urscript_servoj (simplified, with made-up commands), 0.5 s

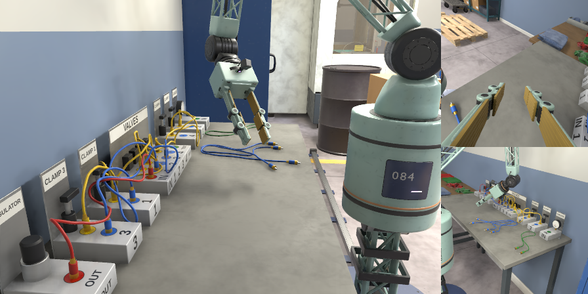R joints 95 40 131 49 55 0, 202 -438 972, 66 38 -64, 58 -81 12, 52. Torso joints 155. Camera 1160 -372 1249, -94 -16 -31, -17 99 -1
servoj([1.6618, 0.7052, 2.2861, 0.8632, 0.9629, -0.0049])
rq_move(180)
set_torso([0.155])

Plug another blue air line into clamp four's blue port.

servoj([1.8492, 0.8708, 2.2703, 0.7773, 1.0336, -0.0089])
